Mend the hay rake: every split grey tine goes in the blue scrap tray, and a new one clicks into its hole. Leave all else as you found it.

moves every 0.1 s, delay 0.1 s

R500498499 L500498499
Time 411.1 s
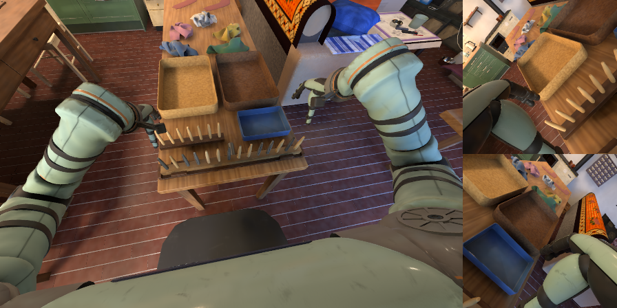C562 R554582331500600500483500599080t513490603i518589604m503589605e613582284 L449592315500600500517500401081t513510603i518411604m503410605e398590265

B500495500
B499482502
B498467503
B497456504
L508497499 B497452504
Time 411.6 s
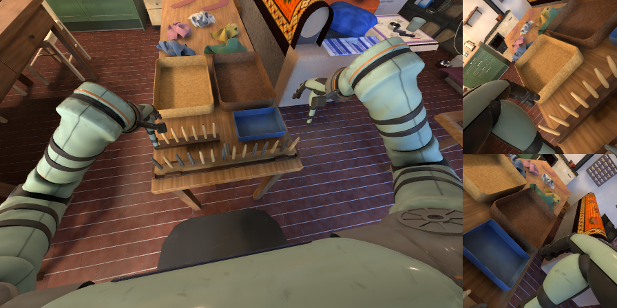C562 R555582331501600500483500599080t513490603i518589604m503589605e614582283 L450592316501600500517500401081t513510603i518411604m503410605e398590266

R503500499 B497456503
B498468502
B499484501
hold
hold
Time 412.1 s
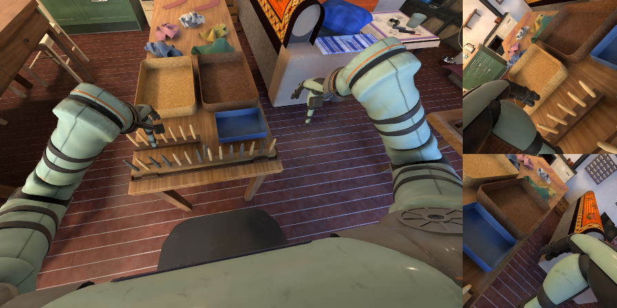C562 R553583331500600500483500598080t513490603i518589604m503589605e611581284 L448591315500600500517500401081t513510603i518411604m503410605e396591264

hold
hold
hold
hold
hold
